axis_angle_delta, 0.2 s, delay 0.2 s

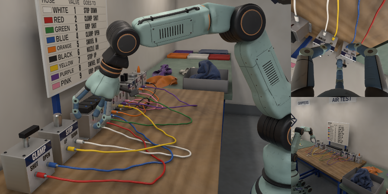R 535 251 174, 43 1 -90, 0 100 1, 52, tips 0 -34 147, 29 17 146, -30 18 147. Base. Camera 173 887 461, 28 -91 -30, -96 -29 -1

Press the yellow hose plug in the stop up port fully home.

position: -4.5 -0.3 3.8; rotation: -0.26 0.96 0.10 0.4; gripper: 5.2; thumb: 0.0 -0.1 0.0; index: 0.0 0.0 0.0; middle: 0.0 -0.1 0.0
base: 0.0 0.0 0.0
